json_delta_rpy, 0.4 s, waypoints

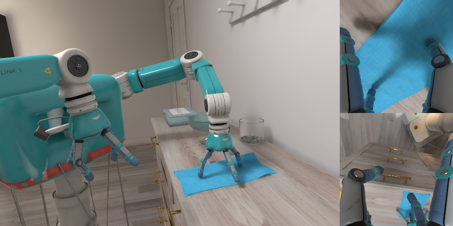R 384 -108 1018, 8 13 -99, -21 97 11, 64, tips 0 -39 123, 95 0 110, 0 39 123, -90 0 114. L 498 245 878, 0 1 -100, 60 80 1, 126, tips 0 71 123, 92 0 112, 0 -71 124, -93 0 112. Camera 788 -381 1215, -59 78 -20, 80 59 -9

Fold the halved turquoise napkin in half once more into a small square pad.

{"right": {"position": {"x": 0.0, "y": -1.2, "z": -0.1}, "rotation": {"roll": 0.0, "pitch": 0.0, "yaw": 0.4}, "grip": 0.52, "thumb": {"thumb_x": 0.0, "thumb_y": -0.1, "thumb_z": 0.0}, "index": {"index_x": 1.7, "index_y": 0.0, "index_z": -1.7}, "middle": {"middle_x": 0.0, "middle_y": 0.8, "middle_z": -0.1}, "ring": {"ring_x": -4.1, "ring_y": 0.0, "ring_z": -3.6}}, "left": {"position": {"x": 0.1, "y": -0.1, "z": -2.0}, "rotation": {"roll": 0.0, "pitch": 0.0, "yaw": -0.2}, "thumb": {"thumb_x": 0.0, "thumb_y": 0.1, "thumb_z": -0.3}, "index": {"index_x": 3.0, "index_y": 0.0, "index_z": -2.9}, "middle": {"middle_x": 0.0, "middle_y": 0.1, "middle_z": 0.1}, "ring": {"ring_x": -2.7, "ring_y": 0.0, "ring_z": -2.7}}}
